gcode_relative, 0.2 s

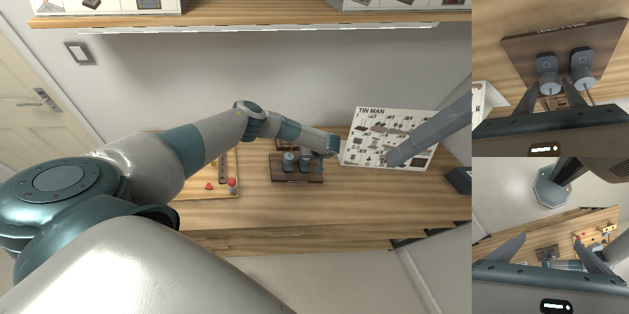R 410 -108 1360, -4 19 -98, -26 95 20, 128. L 784 112 861, 39 27 -88, -56 83 0, 60. Base. Head 36 51. Camera 118 44 1583, 50 37 -78, 59 -81 0

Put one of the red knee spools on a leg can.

T2 G91 G1 X-19.0 Y-11.8 Z3.7
